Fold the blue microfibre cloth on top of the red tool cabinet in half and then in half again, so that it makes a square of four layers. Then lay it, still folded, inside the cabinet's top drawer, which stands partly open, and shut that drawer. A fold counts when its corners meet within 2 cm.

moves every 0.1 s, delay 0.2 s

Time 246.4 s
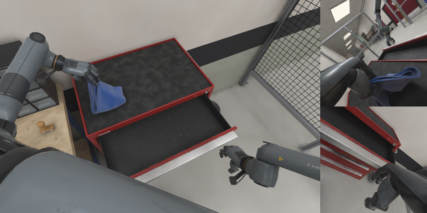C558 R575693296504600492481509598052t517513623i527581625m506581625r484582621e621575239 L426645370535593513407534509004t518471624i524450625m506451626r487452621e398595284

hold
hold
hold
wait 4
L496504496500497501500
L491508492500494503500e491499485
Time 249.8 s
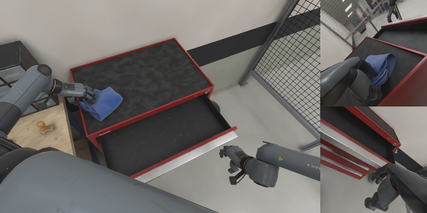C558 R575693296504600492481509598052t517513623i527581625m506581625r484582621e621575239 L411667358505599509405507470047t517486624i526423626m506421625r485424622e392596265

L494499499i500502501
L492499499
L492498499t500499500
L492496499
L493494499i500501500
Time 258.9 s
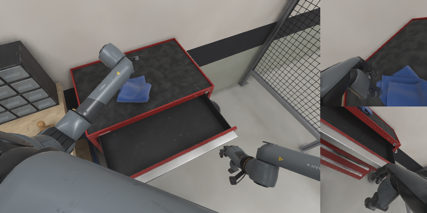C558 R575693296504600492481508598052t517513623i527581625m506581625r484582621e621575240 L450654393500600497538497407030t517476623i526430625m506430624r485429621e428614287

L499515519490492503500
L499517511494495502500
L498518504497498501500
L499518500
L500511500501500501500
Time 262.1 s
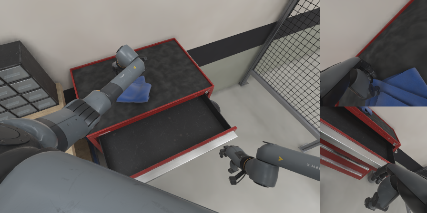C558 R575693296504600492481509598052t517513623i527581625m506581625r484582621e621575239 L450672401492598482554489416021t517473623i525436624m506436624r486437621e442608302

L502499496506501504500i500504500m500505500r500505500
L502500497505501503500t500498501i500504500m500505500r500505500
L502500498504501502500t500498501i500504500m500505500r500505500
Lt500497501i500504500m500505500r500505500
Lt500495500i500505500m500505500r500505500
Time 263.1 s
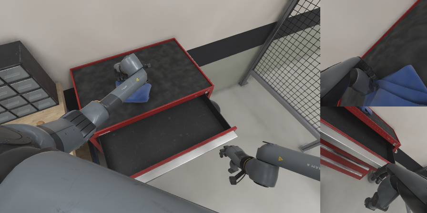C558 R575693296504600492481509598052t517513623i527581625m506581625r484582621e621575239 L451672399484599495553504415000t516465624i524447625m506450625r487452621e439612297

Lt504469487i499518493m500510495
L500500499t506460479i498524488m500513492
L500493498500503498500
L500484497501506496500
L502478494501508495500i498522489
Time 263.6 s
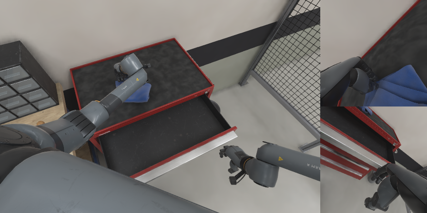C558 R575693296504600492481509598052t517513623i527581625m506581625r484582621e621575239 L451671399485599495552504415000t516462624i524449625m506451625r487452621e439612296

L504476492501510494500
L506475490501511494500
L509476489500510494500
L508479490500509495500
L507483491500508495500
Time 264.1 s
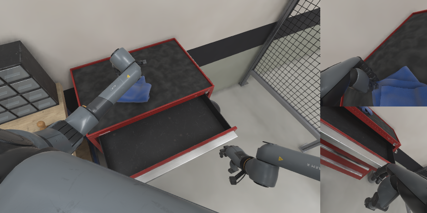C558 R575693296504600492481509598052t517513623i527581625m506581625r484582621e621575239 L454659395494600499537502407000t516462624i524449625m506452625r487452621e431614289

L504490495
hold
L500500500500500500500
hold
Rt500502500i500497500m500497500r500497500 L501499500
R501496500500501501500t500503500i500498500m500499500 L503493498500502500500
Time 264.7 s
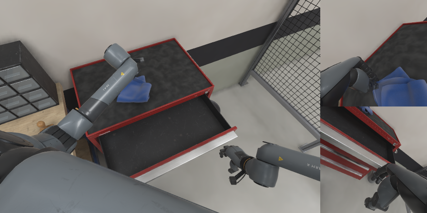C558 R575693296504600492481509598052t517513623i527581625m506581625r484582621e621575239 L456653392500600500528500404000t516462624i524449625m506452625r487452621e427615286

R502492500501502502500t500512499i500494499m500497499e503497492 L506486496501503500500
R503489500501503503500t500502500i500499500m500499500e504497488 L509479494502504500500
R504488500501504503500t500508499i500494499m500496499e505495487 L511474492502504500500e494498500
R504486501501504503500t500495501i500502501m500499501e505493487 L512471491501505500500
R505485501501504503500e504495485 L513469491501506500500
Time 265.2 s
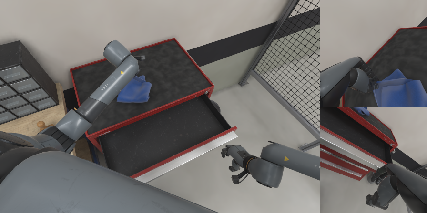C558 R575690296501600493484507598042t517520623i526577624m506579624r485579621e622574236 L460646390500600502523502403000t516462624i524449625m506452625r487452621e426614285

R505485501501504504500e504495484 L514469491502506500500
R505485501501504504500i500501500m500501500e504494485 L514469491502506500500
R506485501501505504500e503492490 L516470490502506500500
R506485502501505504500e503490492 L518470490502507500500
R505485503501504504500 L519473489502509500500
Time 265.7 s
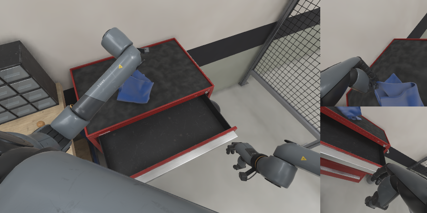C558 R578681297494600495492505600046t517516624i526578625m506578625r485579621e625570228 L467629385500600506513506401000t516462624i524449625m506452625r487452621e424613286

R505487503501504504500 L521476488502511500500
R507487504501504503500 L523477488502512500500
R507487505501504504500 L524477487502513499500
R508488506501504504500 L524477487502513499500
R508489507501505504500 L524477486502512499500
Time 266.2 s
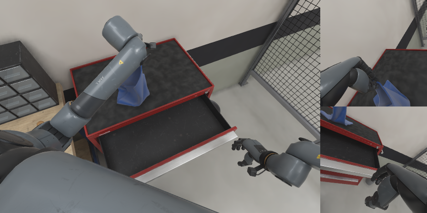C558 R581674299487599498500502600046t517516624i526578625m506578625r485579621e626565225 L478616379501599510494510401000t516462624i524449625m506452625r487452621e424612288

R508489508501505504500 L524478487502512499500
R509489509501504503500 L524478487502512499500
R509489509501504503500 L524478486502512499500
R509489509501504504500 L525479486502512499500
R509490509501504504500 L526483484502511500500
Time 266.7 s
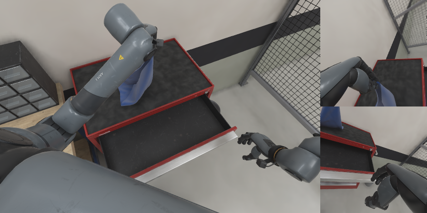C558 R585668303480598501508501600046t517516624i526578625m506578625r485579621e627560224 L492603372505599514471515405000t516461624i524449625m506452625r487452621e426611292

R509490509501504504500 L527487482501510500500
R509489509501504504500 L527490481500508500500t506463481
R510489509501505503500 L528493479499507500500
R509490509501505503500 L528495479499506500500
R508490508501504504500 L528496479499506500500
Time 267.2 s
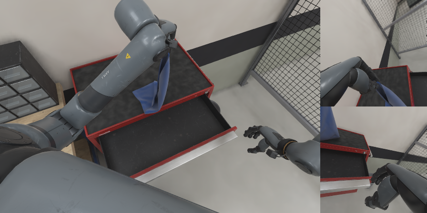C558 R590662308473596504516500599046t517516624i526578625m506578625r485579621e627555226 L506596362507599515454517413000t516461624i524449625m506452625r487452621e431609296

R509490509501504504500 L528496479499506500500
R509490509501504504500 L527497479499506500500
R508490508501504504500 L526496479500506500500
R508490508501504503500 L526496480500506500500e513497507
R506492507501503503500 L524497482499506500500
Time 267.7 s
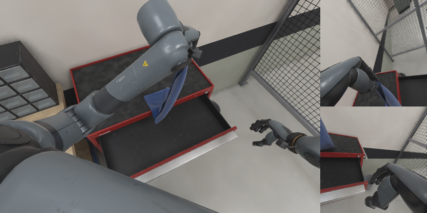C558 R594656313466594509524500597046t517516624i526578625m506578625r485579621e627549229 L522594351508599513445515418000t516461624i524449625m506452625r487452621e439609300

R506492507501503503500 L522497483499505500500
R507492507500503502500 L519497485499505500500
R506493506500503502500 L518497486499504500500
R505494505501503502500 L516498488499503500500
R505495503 L514498489500503500500
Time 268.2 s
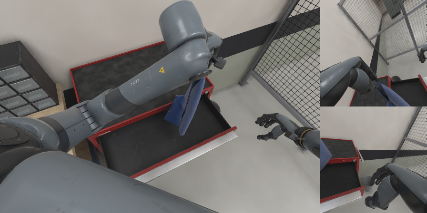C558 R598652317462592512530500595046t517516624i526578625m506578625r485579621e625541236 L534592342509599511437514424000t516461624i524449625m506452625r487452621e447608303

R504496503500501501500 L511498491500503500500
R502497503500501501500 L508498493
R501498502500501501500 L504499497500501500500
L501500499
hold
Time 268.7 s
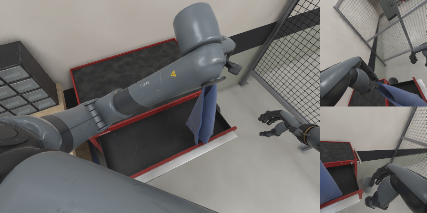C558 R600650319460591514533500594046t517516624i526578625m506578625r485579621e624537239 L540592337509599510434514426000t516461624i524449625m506452625r487452621e452607304

hold
R499500499
hold
hold
R500500500
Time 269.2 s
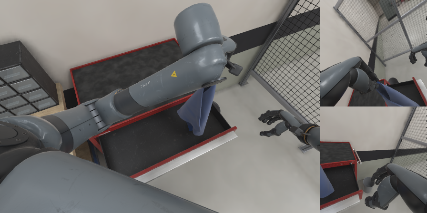C558 R600649319460590514533500594046t517516624i526578625m506578625r485579621e624537239 L541592337509599510433514427000t516461624i524449625m506452625r487452621e452607304

hold
hold
hold
hold
hold
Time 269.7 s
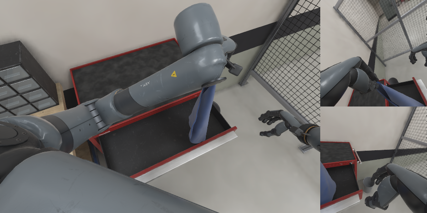C558 R600649319460590514533500594046t517516624i526578625m506578625r485579621e624537239 L541592337509599510433514427000t516461624i524449625m506452625r487452621e452607304

hold
hold
hold
hold
hold
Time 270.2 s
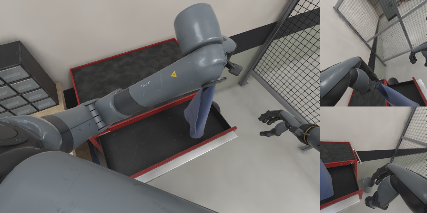C558 R600649319460590514533500594046t517516624i526578625m506578625r485579621e624537239 L541592337509599510433514427000t516461624i524449625m506452625r487452621e452607304

hold
hold
hold
hold
hold
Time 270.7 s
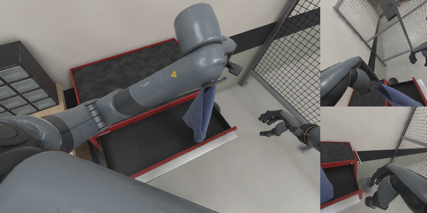C558 R600649319460590514533500594046t517516624i526578625m506578625r485579621e624537239 L541592337509599510433514427000t516461624i524449625m506452625r487452621e452607304

hold
hold
hold
hold
hold
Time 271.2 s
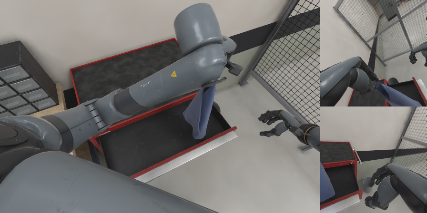C558 R600649319460590514533500594046t517516624i526578625m506578625r485579621e624537239 L541592337509599510433514427000t516461624i524449625m506452625r487452621e452607304

hold
hold
hold
hold
hold
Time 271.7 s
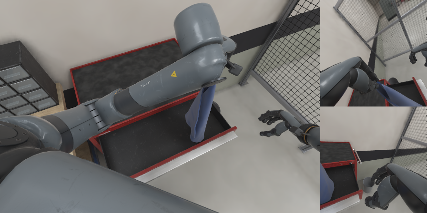C558 R600649319460590514533500594046t517516624i526578625m506578625r485579621e624537239 L541592337509599510433514427000t516461624i524449625m506452625r487452621e452607304

hold
hold
hold
hold
hold
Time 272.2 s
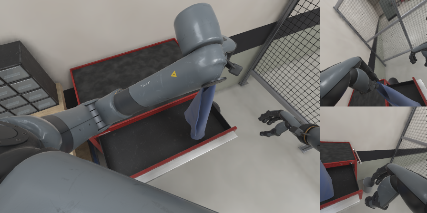C558 R600649319460590514533500594046t517516624i526578625m506578625r485579621e624537239 L541592337509599510433514427000t516461624i524449625m506452625r487452621e452607304

hold
hold
hold
hold
hold
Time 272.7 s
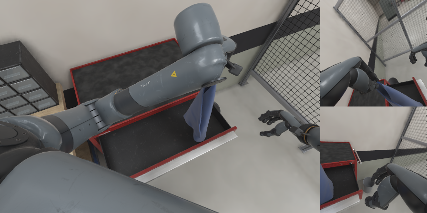C558 R600649319460590514533500594046t517516624i526578625m506578625r485579621e624537239 L541592337509599510433514427000t516461624i524449625m506452625r487452621e452607304

hold
hold
hold
hold
hold
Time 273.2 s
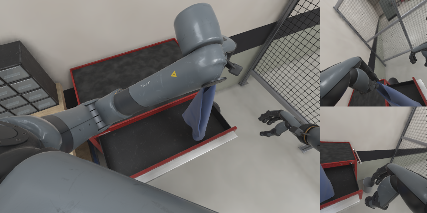C558 R600649319460590514533500594046t517516624i526578625m506578625r485579621e624537239 L541592337509599510433514427000t516461624i524449625m506452625r487452621e452607304

hold
hold
hold
hold
hold
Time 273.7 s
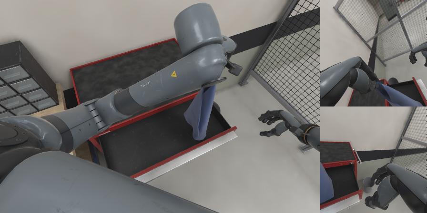C558 R600649319460590514533500594046t517516624i526578625m506578625r485579621e624537239 L541592337509599510433514427000t516461624i524449625m506452625r487452621e452607304

hold
hold
hold
hold
hold
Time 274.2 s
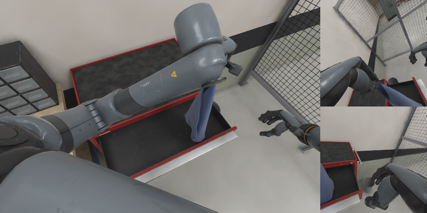C558 R600649319460590514533500594046t517516624i526578625m506578625r485579621e624537239 L541592337509599510433514427000t516461624i524449625m506452625r487452621e452607304

hold
hold
hold
hold
hold
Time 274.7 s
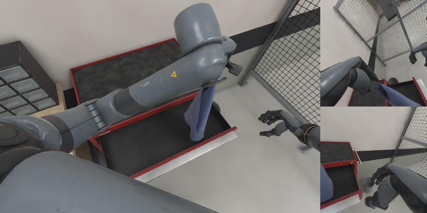C558 R600649319460590514533500594046t517516624i526578625m506578625r485579621e624537239 L541592337509599510433514427000t516461624i524449625m506452625r487452621e452607304

hold
hold
hold
hold
hold
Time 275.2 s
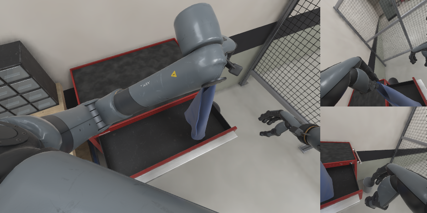C558 R600649319460590514533500594046t517516624i526578625m506578625r485579621e624537239 L541592337509599510433514427000t516461624i524449625m506452625r487452621e452607304

hold
hold
hold
hold
hold
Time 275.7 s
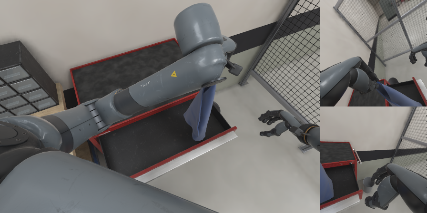C558 R600649319460590514533500594046t517516624i526578625m506578625r485579621e624537239 L541592337509599510433514427000t516461624i524449625m506452625r487452621e452607304

hold
hold
hold
R494502500501502502500t500504500i500496500m500496500r500496500 L501500502500499500500
R491503500503504504500t500509500i499491500m500490500r501491500 L503500505500497500500
R490503499504506505500t500504499i500497499m500498499r501493500 L504499506500496500500
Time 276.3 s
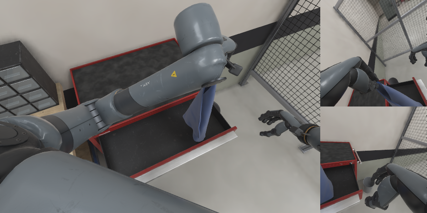C558 R600649319460590514533500594046t517516624i526578625m506578625r485579621e624537239 L541592337509599510433514427000t516461624i524449625m506452625r487452621e452607304

R491502498504506505500t500501500i500498500m500498500r500499500 L505499505500495500500
R491503497505507505500t500504500i500496500m500495500r500496500e502521482 L505499505500495500500e504499502
R489504499506508506500t500503500i500496500m500495500 L504499507501495500500e505497503
R490506501505508505500t500504500i500495500m500495500 L503500508500495500500e505497503
R486505500505507506500t500509498i500494499m500497499 L503501509500495500500
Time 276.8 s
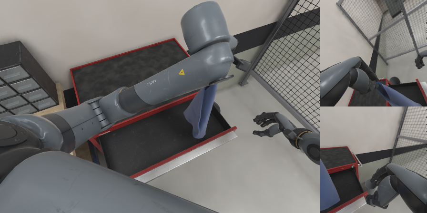C558 R593651319453585523541498591034t517521624i526572625m506572625r485572621e627551226 L542591340509599511439514422000t516461624i524449625m506452625r487452621e455606305

R487504500505507506500t502520495i499489497m500494498 L504500508500495500500
R488505499504507506500t500499500i500499500m500499500 L505499506500495500500
R488505498504507506500t499494502i500504501m500501501 L505499505501494500500
R487504498505507506500 L504500506501494500500
R487504499505507506500 L504500507500495500500
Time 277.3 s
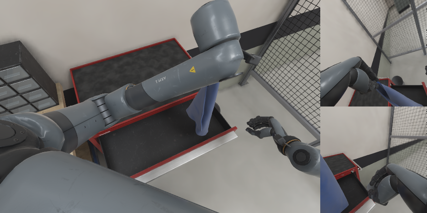C558 R587653319449578537554496584010t518536621i525561623m506564623r486568621e627555227 L545592344508599511447514416000t516461624i524449625m506452625r487452621e459604306

R486504500505507506500t500499500m500501500 L504499508500495500500
R487504500504507506500 L504500508500495499500
R487505499504507506500 L504500507500495499500
R487504499505507506500 L504499507500495500500
R487504498505506506500 L504499506501494500500
